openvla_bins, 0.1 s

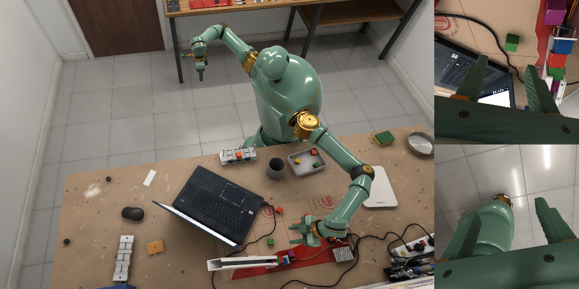R -99 -412 1579, 0 53 85, -17 -84 52, 68. L 316 381 1125, -54 41 74, -7 85 -52, 46. Base. Camera 2036, 0 -53 -85

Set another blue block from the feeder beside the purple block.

128 128 128 128 128 128 158 131 144 123 128 117 121 106 128 128 128
